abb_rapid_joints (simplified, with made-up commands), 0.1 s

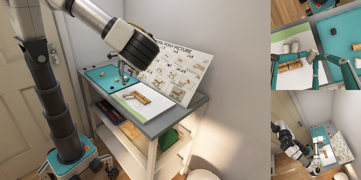R joints 29 57 -64 133 49 -90 34, 362 -213 73, 0 0 -100, 83 56 0, 13, tips 0 -29 199, 4 2 200, -5 2 200. Torso joints 546. Base. Camera -180 -805 532, 61 57 -55, 68 -73 0
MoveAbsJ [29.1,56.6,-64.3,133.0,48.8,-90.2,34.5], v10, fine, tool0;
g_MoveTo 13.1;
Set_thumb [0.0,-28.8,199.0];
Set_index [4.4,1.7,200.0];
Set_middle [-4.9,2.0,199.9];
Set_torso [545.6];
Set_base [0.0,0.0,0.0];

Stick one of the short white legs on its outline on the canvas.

MoveAbsJ [28.7,68.6,-67.3,135.8,50.2,-81.0,-0.1], v500, fine, tool0;
g_MoveTo 0.0;
Set_thumb [0.0,-25.4,198.8];
Set_index [-1.6,-0.4,197.9];
Set_middle [1.0,-0.2,197.8];
